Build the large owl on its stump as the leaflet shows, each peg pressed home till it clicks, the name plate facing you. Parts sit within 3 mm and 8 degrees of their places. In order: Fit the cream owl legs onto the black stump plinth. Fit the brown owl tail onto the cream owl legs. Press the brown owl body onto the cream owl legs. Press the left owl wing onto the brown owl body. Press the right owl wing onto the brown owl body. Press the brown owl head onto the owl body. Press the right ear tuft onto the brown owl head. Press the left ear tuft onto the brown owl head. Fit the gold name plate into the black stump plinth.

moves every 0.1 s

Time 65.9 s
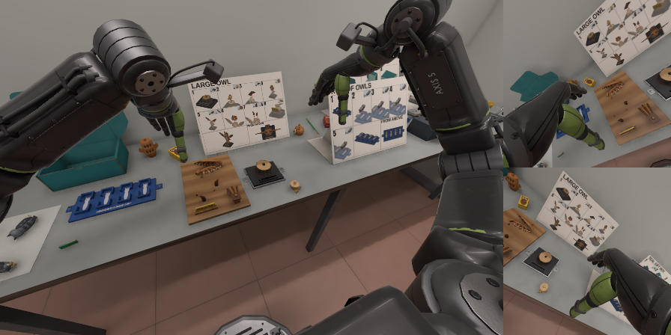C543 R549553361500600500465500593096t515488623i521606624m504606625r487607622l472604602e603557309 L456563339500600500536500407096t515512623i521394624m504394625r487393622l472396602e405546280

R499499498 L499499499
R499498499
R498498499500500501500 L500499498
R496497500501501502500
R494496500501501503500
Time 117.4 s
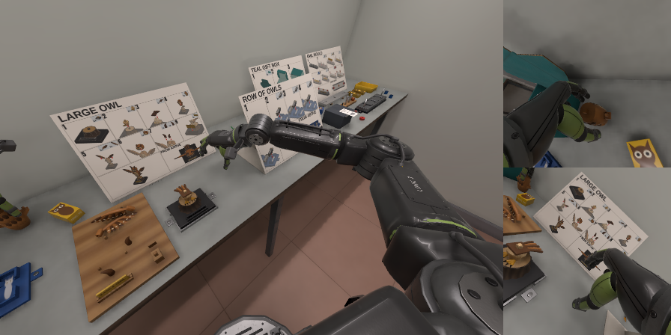C543 R469601370473595516417469546077t515501625i524593626m507593626r490541565l479539559e574567326 L325608321500600500600500491070t515496625i524411626m506411625r490459566l478461560e374563245

hold
hold
Lt500497500i500503500m500505500
hold
Li500503500m500505500
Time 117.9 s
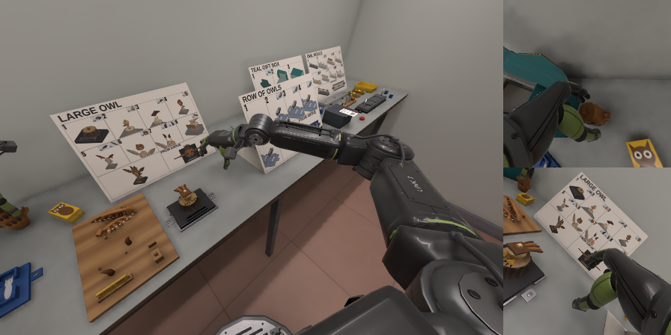C543 R469601370473595516417469546077t515501625i524593626m507593626r490541565l479539559e574567326 L325608321500600500600500491065t515494625i524413626m506414625r490459566l478461560e374563245

Lt500497500i500503500m500505500
Li500504500m500505500
Lm500505500
Lt500497500i500504500m500505500
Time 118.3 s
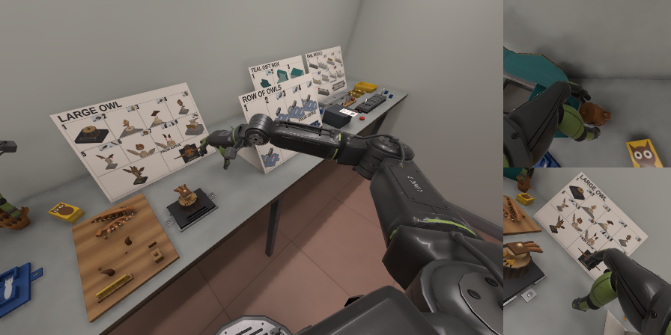C543 R469601370473595516417469546077t515501625i524593626m507593626r490541565l479539559e574567326 L325608321500600500600500491058t515491625i524417626m506420625r490459566l478461560e374563245

Li500504500m500505500
Lt500497500i500504500m500505500
Lt500497500i500505500m500505500
Lt500496500i500506500m500505500
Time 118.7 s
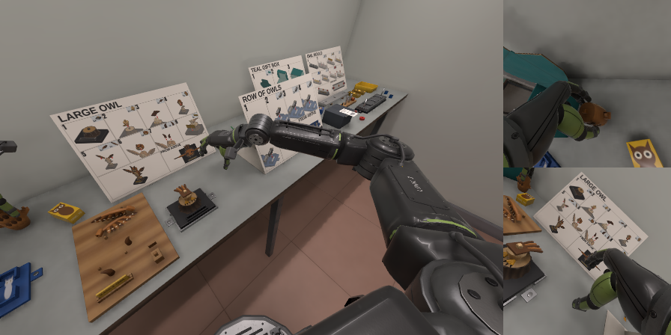C543 R469601370473595516417469546077t515501625i524593626m507593626r490541565l479539559e574567326 L325608321500600500600500491049t515488625i524422626m506426626r490459566l478461560e374563245

Lt500496500i500506500m500505500
Lt500495500i500506500m500505500
Lt500499500i500506500m500501500
Li500507500
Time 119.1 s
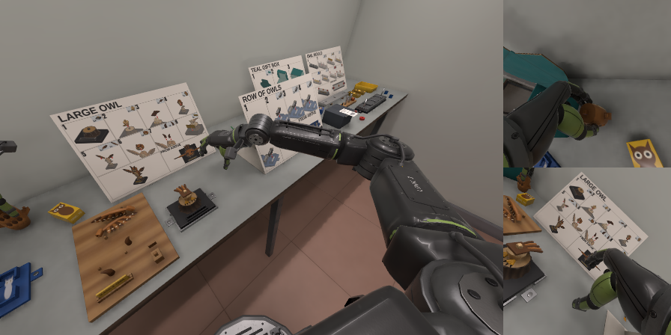C543 R469601370473595516417469546077t515501625i524593626m507593626r490541565l479539559e574567326 L325608321500600500600500491041t515485625i524429626m506430626r490459566l478461560e374563245

Lt500497499i500502499m500502499
Lt501490499i499503499m500505499l501500499
Lt501484498i499505498m500507498r500500497l501500497
Lt501486498m500506498
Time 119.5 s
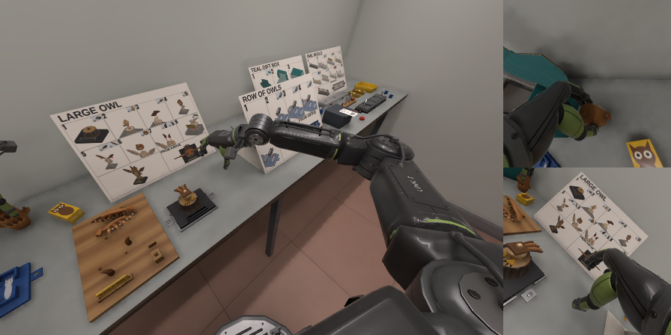C543 R469601370473595516417469546077t515501625i524593626m507593626r490541565l479539559e574567326 L325608321500600500600500491039t515484625i524430626m506431626r490459565l479461559e374563245

L502497499500501500500i499507499m500507498r500500497l501500497
L503489498t501487498r500500497l501499497
L506480495501502500500t501486498
L516475487501505500500i499507498r500500497l500500498
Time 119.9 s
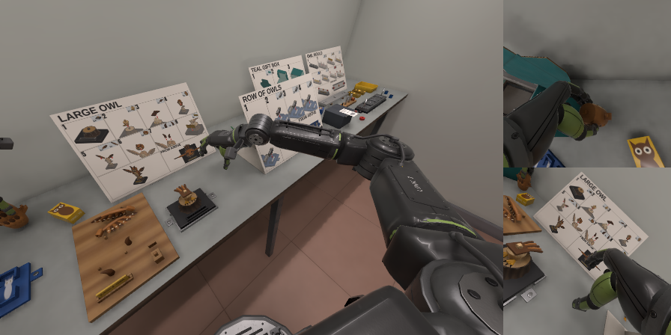C543 R469601370473595516417469546077t515501625i524593626m507593626r490541565l479539559e574567326 L326604320500600501599500489038t515484624i524431626m506431626r490460561l479460555e373562243

L526476479500509500500r500499497l500500498e488492466
L534479473500512500500t501485498i499508498m500508497l500500498e488493461
L538482470499513500500t501483497m500509497r500499497l500499498e490493458
L540485469499514499500t501482497i499509498
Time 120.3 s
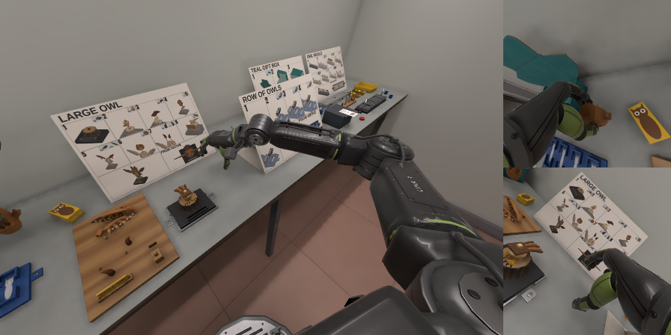C543 R469601370473595516417469546077t515501625i524593626m507593626r490541565l479539559e574567326 L338596312499600501597501475038t515484625i524431625m506431625r490459558l479460553e368559226

L541485469499514499500r500499498l500499499
L541484470500514499500l500499499
L541485470500515499500
L541484471499515499500
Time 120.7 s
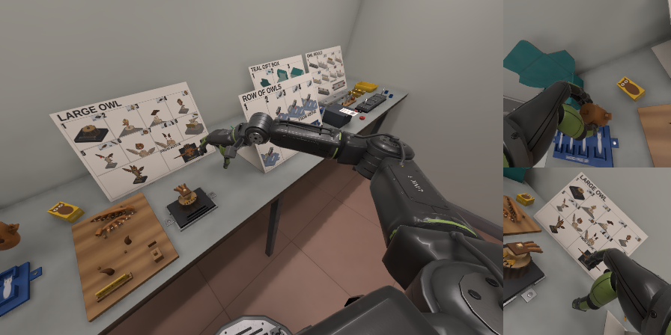C543 R469600370473595516417469546077t515501625i524593626m507593626r490541565l479539559e573566327 L357589297499600501588502452038t515484624i524431625m506431625r490458556l478459551e367556210

L542483473499516499500
L542482477499517499500
L542481481500518500500
L540481486500519500500
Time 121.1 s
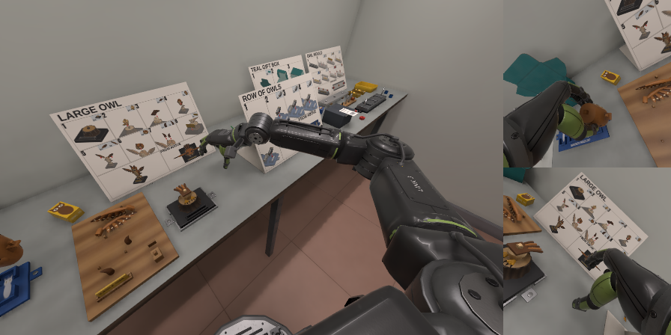C543 R469600370473595516417469546077t515501625i524593626m507593626r490541565l479539559e573566327 L375582286499600501573502432038t515484624i524431625m506431625r490458556l478459551e368554200

L538481491500518499500
L536481496499518499500
L536481499499518499500
L534481502500518499500e498494510
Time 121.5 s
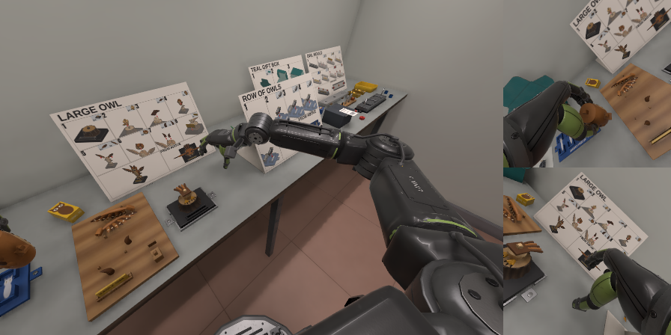C543 R469600371473595516417469546077t515501625i524593626m507593626r490541565l479539559e573566327 L391574284499600501552501414038t515484624i525431625m506431625r490458556l478459551e367552201

L532481505500518500500e498492515
L531481508500518500500
L530482510500518499500
L528482513500518499500
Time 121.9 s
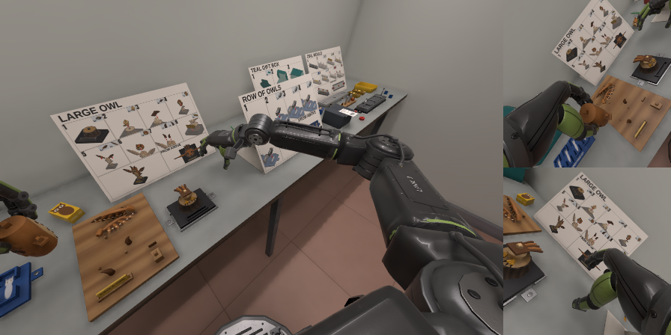C543 R469601370473595516417469546078t515501625i524593626m507593626r490541565l479539559e573567327 L404567287500600501526501404038t515484624i525431625m506431625r490458556l478459551e367550209

L527482515500517500500
L523484514500515500500
L519487511500512500500
L515490508501509500500
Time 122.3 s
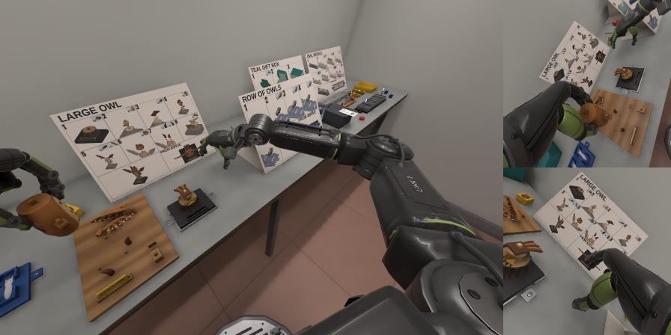C543 R469601370473595516417469546078t515501625i524593626m507593626r490541565l479539559e573567326 L414560293499600500503500400038t515484624i525431625m506431625r490458556l478459551e367548221

L511492505501507500500
L508494503500505499500
L505496503500503499500
hold
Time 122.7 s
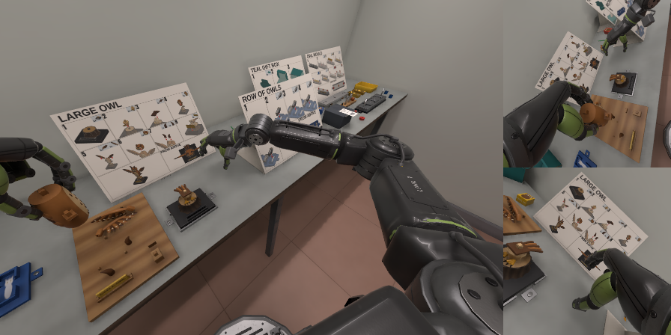C543 R469601370473595516417469546078t515501625i524593626m507593626r490541565l479539559e573567327 L417558296500600501495501400038t515484624i525431625m506431625r490458556l478459551e368547225

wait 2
L501498499
B500500499
B499502491
L501499499 B497505475
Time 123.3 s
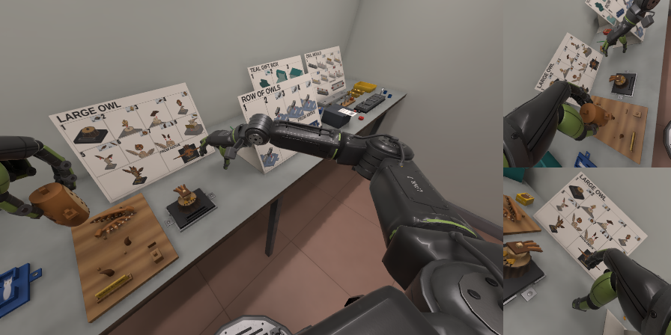C543 R469601370473595516417469546077t515501625i524593626m507593626r490541565l479539559e573567326 L418558296500600501495501400038t515484624i525431625m506431625r490458556l478459551e368547225

B494509459
B493512446
B492514438
B492515435
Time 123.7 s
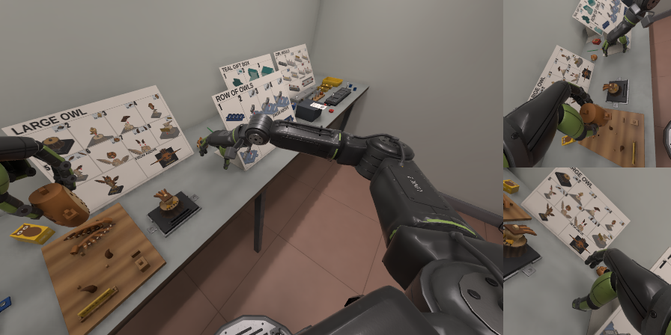C543 R469601370473595516417469546077t515501625i524593626m507593626r490541565l479539559e573566327 L418558296500600501495501400038t515484624i525431625m506431625r490458556l478459551e368547225

B492514438
B493512446
B495509457
B497505473
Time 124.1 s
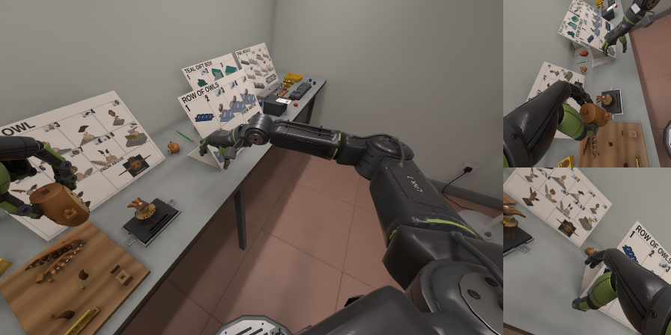C543 R469601371473595516417469546077t515501625i524593626m507593626r490541565l479539559e573567327 L418558296500600501495501400038t515484624i525431625m506431625r490458556l478459551e368547226

hold
hold
hold
hold
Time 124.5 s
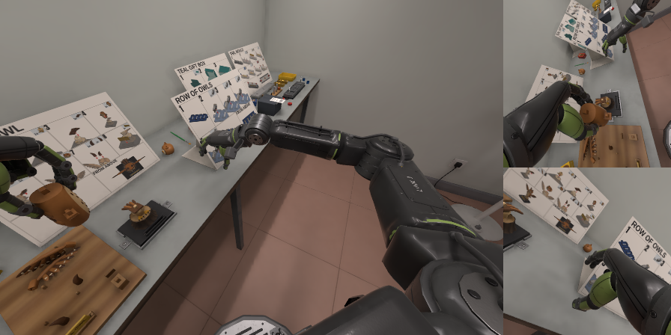C543 R469601370473595516417469546077t515501625i524593626m507593626r490541565l479539559e573567326 L418558296500600501495501400038t515484624i525431625m506431625r490458556l478459551e368547225

hold
L501501501500504500500
L501503505500508500500
L501505508500511500500
